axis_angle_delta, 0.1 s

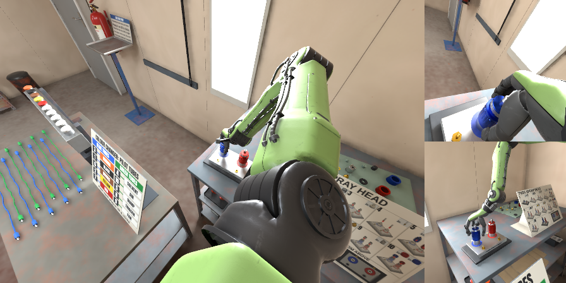R 367 -506 938, 9 7 -99, 68 -73 1, 58, tips 15 11 124, 24 83 126, 6 84 125, -10 40 63. Base. Head -52 50. Camera 97 -61 1587, 39 -51 -77, -79 -61 0

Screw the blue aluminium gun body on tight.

position: 0.0 -0.1 0.0; rotation: -0.53 0.26 0.81 1.9; gripper: 5.8; thumb: 0.0 0.0 0.0; index: 0.0 0.0 0.0; middle: 0.0 -0.1 0.0; ring: 0.0 0.0 0.3
base: 0.0 0.0 0.0
